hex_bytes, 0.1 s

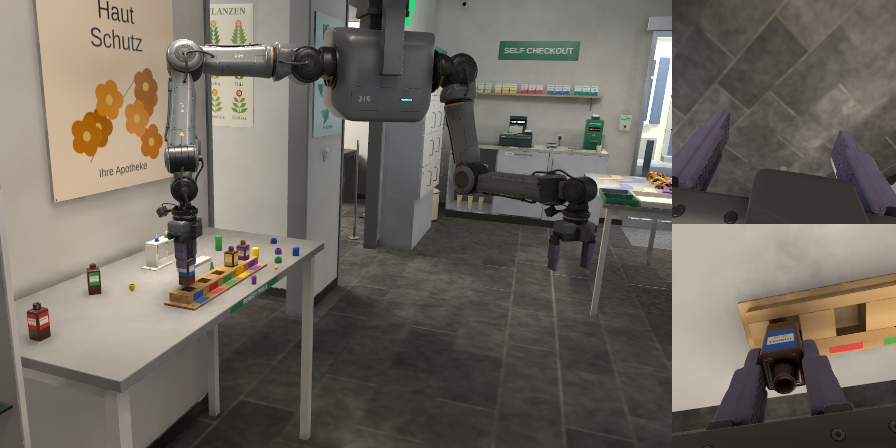R -402 479 1443, 0 100 0, 34 0 94, 33. L 656 446 1423, 0 100 0, -97 0 -25, 94. Base. Camera 1473, 1 24 97, 100 -3 0

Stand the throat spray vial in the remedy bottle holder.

800806808800800800FEF800800800800800800000800800800
